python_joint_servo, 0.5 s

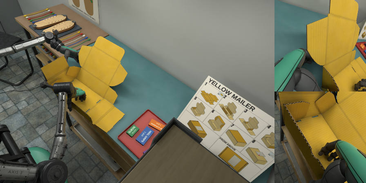R joints 40 29 -46 108 41 -83 17, 458 -53 24, -17 -8 -98, 80 56 -18, 71, tips 15 6 125, 21 87 125, 4 97 123, -12 85 122, -27 86 110. L joints 51 29 -29 53 98 -70 9, 605 154 70, -34 -84 -43, -94 24 26, 96, tips 16 8 123, 21 -106 124, 4 -106 125, -12 -107 122, -28 -104 102. Torso joints 272. Base. Camera 254 -634 826, 50 40 -76, 71 -70 10
right.servo_j([0.704, 0.514, -0.803, 1.888, 0.712, -1.453, 0.303])
right.gripper.move(0.071)
right.move_thumb(0.015, 0.006, 0.125)
right.move_index(0.021, 0.087, 0.125)
right.move_middle(0.004, 0.097, 0.123)
right.move_ring(-0.012, 0.085, 0.122)
right.move_little(-0.027, 0.086, 0.110)
left.servo_j([0.893, 0.501, -0.509, 0.932, 1.711, -1.228, 0.155])
left.gripper.move(0.096)
left.move_thumb(0.016, 0.008, 0.123)
left.move_index(0.021, -0.106, 0.124)
left.move_middle(0.004, -0.106, 0.125)
left.move_ring(-0.012, -0.107, 0.122)
left.move_little(-0.028, -0.104, 0.102)
torso.move(0.272)
base.move(0.000, 0.000, 0.000)

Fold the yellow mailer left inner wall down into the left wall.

right.servo_j([0.707, 0.503, -0.816, 1.843, 0.735, -1.476, 0.289])
right.gripper.move(0.068)
right.move_thumb(0.015, 0.007, 0.125)
right.move_index(0.021, 0.087, 0.126)
right.move_middle(0.005, 0.093, 0.126)
right.move_ring(-0.012, 0.086, 0.122)
left.servo_j([0.883, 0.470, -0.493, 0.916, 1.743, -1.231, 0.183])
left.move_thumb(0.018, 0.007, 0.124)
left.move_index(0.021, -0.103, 0.124)
left.move_middle(0.004, -0.107, 0.125)
